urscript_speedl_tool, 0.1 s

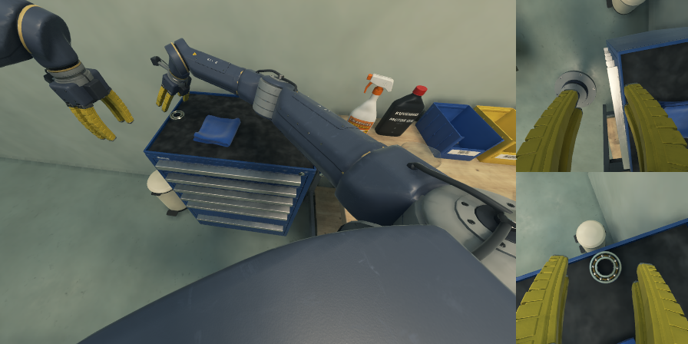R -371 427 686, -52 82 24, 53 9 84, 87. L -429 346 415, 0 100 0, 21 0 98, 60. Camera 1475, 0 81 59, 100 0 0

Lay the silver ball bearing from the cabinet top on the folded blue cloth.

speedl(in_tool([0.040, 0.015, 0.061, 0.23, 0.18, -0.59]), a=5) # right
rq_move(55) # right
speedl(in_tool([0.000, 0.000, 0.000, 0.00, 0.00, 0.00]), a=5) # left
rq_move(117) # left
